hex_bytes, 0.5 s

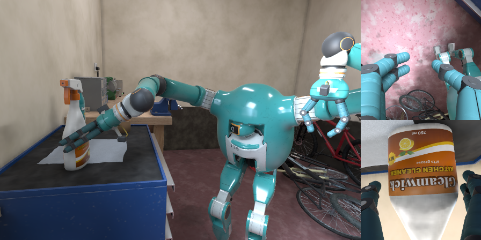R -308 200 616, -84 54 -2, 3 1 -100, 126, tips 0 -75 146, 12 74 147, -12 74 147. L 422 130 585, 0 100 0, -69 0 72, 34, tips 0 26 145, 12 -26 146, -12 -26 146. Camera 289, 1 20 98, 100 -5 0

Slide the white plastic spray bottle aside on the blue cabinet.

80280685F8008008000B780086680080079B80080079B800800800800800800800B92800800800800800800800800800
